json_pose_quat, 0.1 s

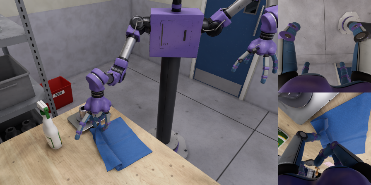R 697 -425 76, 19 -3 -98, 53 84 8, 34, tips 0 -29 177, -25 0 113, 0 24 179, -140 0 160. L 444 406 299, 0 0 -100, 0 -100 0, 195, tips 0 110 179, 110 0 179, 0 -110 179, -110 0 179. Camera 1447 -177 816, -82 -4 -57, -5 100 0
{"right": {"position": [0.697, -0.425, 0.076], "rotation": [0.094, 0.279, 0.956, 0.012], "gripper": 0.034, "thumb": [0.000, -0.029, 0.177], "index": [-0.025, 0.000, 0.113], "middle": [0.000, 0.024, 0.179], "ring": [-0.140, 0.000, 0.160]}, "left": {"position": [0.444, 0.406, 0.299], "rotation": [0.001, -1.000, 0.000, 0.000], "gripper": 0.195, "thumb": [0.000, 0.110, 0.179], "index": [0.110, 0.000, 0.179], "middle": [0.000, -0.110, 0.179], "ring": [-0.110, 0.000, 0.179]}}

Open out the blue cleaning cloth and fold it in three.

{"right": {"position": [0.720, -0.415, 0.077], "rotation": [0.081, 0.202, 0.976, 0.003], "middle": [0.000, 0.025, 0.179]}, "left": {"rotation": [0.000, -1.000, 0.000, 0.000]}}
